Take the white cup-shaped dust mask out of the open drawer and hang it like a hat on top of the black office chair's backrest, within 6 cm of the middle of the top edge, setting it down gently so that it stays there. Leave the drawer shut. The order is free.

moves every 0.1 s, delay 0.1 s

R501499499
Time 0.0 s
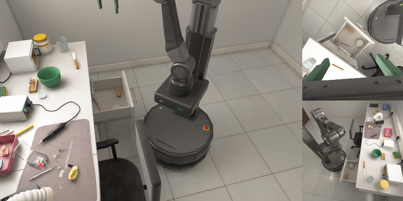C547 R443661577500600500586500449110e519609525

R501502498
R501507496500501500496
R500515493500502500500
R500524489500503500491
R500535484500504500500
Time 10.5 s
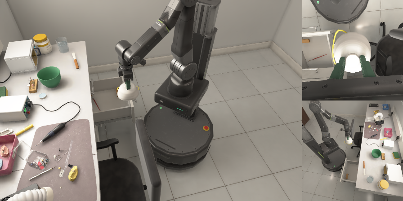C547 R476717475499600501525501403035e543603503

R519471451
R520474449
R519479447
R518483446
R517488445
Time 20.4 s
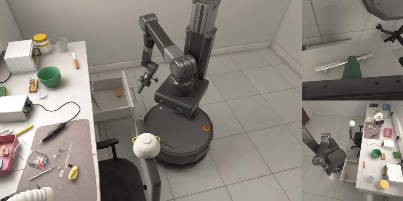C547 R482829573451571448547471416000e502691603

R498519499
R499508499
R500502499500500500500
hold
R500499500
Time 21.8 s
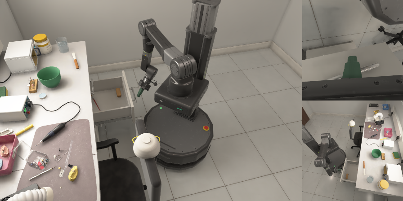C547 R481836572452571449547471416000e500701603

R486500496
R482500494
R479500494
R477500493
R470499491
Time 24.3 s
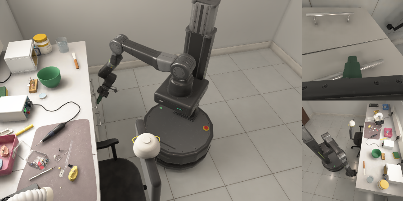C547 R402836552452571449547471416000e458707560

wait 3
R501500500
hold
hold
R501499500
hold
R501499500500500500509
R503498501
R508496502500500500535
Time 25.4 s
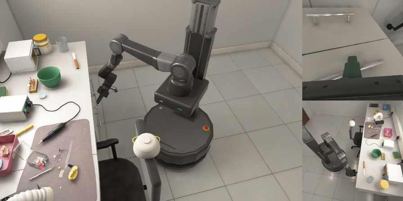C547 R403836552452571449547471416000e458707561

R516493504
R524490505500500500540
R531487507500500500540
R536486509500500500540
R533487508500500500526
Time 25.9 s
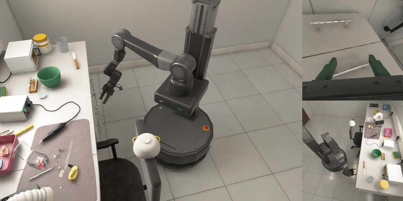C547 R414832555451571449546471416085e461700565

R527490507500499500515
R518493505
R512495503500500500500
hold
R502499500
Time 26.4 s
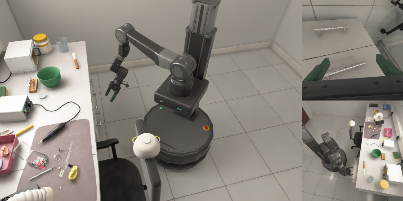C547 R425828558451571449546471416110e466694572

hold
hold
hold
hold
hold
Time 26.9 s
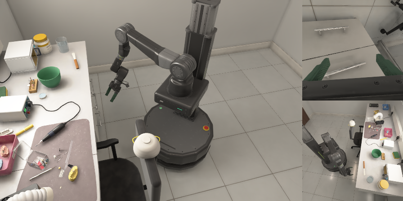C547 R425828558451571449546471416110e466694572

hold
hold
hold
hold
hold
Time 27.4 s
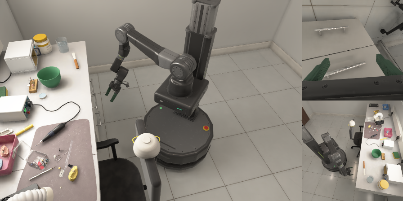C547 R425828558451571449546471416110e466694572

done
